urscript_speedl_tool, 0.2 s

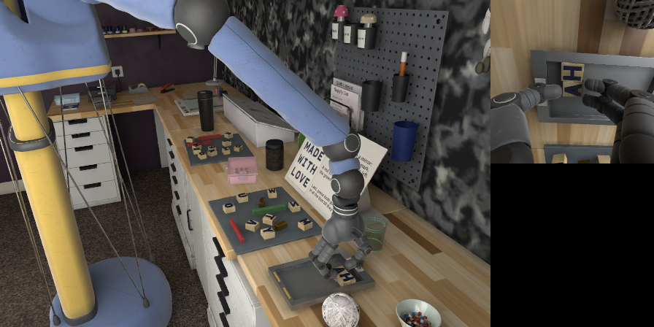R 227 690 814, 0 100 0, -95 0 -32, 34, tips 0 -28 158, 15 29 160, -15 28 160. Base. Camera 1460, -2 41 91, 100 4 0

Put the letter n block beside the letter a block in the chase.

speedl(in_tool([0.000, 0.000, 0.000, 0.00, 0.00, 0.00]), a=5)
rq_move(194)
set_thumb([0.000, -0.005, 0.005])
set_index([0.000, 0.000, 0.000])
set_middle([0.000, 0.000, 0.000])
set_base([0.000, 0.000, 0.00])
